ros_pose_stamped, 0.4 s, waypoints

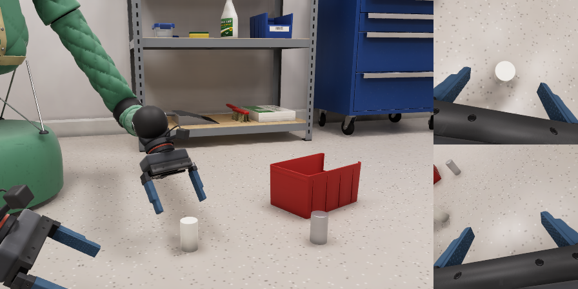R 816 -271 117, 61 57 -55, 61 -78 -13, 110. L 754 64 107, 55 -20 -81, -34 -94 0, 110. Camera 1250 -624 426, -49 85 -21, 87 50 -1
right_pose: {position: {x: 0.8160, y: -0.2705, z: 0.1171}, orientation: {x: -0.842, y: -0.256, z: -0.426, w: 0.209}}
right_gripper: {position: 0.1100}
left_pose: {position: {x: 0.7544, y: 0.0644, z: 0.1067}, orientation: {x: 0.937, y: -0.162, z: 0.305, w: 0.054}}
left_gripper: {position: 0.1100}

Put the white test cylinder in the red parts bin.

right_pose: {position: {x: 0.8161, y: -0.2701, z: 0.1161}, orientation: {x: -0.842, y: -0.256, z: -0.426, w: 0.208}}
left_pose: {position: {x: 0.7656, y: 0.0607, z: 0.0882}, orientation: {x: 0.937, y: -0.162, z: 0.306, w: 0.054}}
